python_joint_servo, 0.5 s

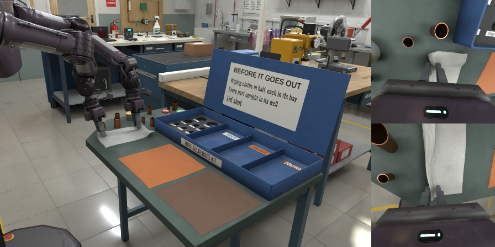R joints 73 -19 -117 67 -75 -21 159, 396 97 20, 24 -18 -95, 34 -91 26, 15. L joints 76 32 -109 70 -48 4 150, 559 156 19, 9 -24 -97, 34 -90 26, 15. Torso joints 785. Base. Camera 368 -1142 562, 29 88 -37, 95 -30 3
right.servo_j([1.281, -0.329, -2.036, 1.163, -1.310, -0.367, 2.769])
right.gripper.move(0.015)
left.servo_j([1.320, 0.560, -1.896, 1.228, -0.840, 0.076, 2.621])
left.gripper.move(0.015)
torso.move(0.785)
base.move(0.000, 0.000, 0.000)

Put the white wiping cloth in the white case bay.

right.servo_j([1.288, -0.332, -2.025, 1.168, -1.324, -0.363, 2.772])
right.gripper.move(0.029)
left.servo_j([1.322, 0.568, -1.893, 1.236, -0.844, 0.079, 2.620])
left.gripper.move(0.029)
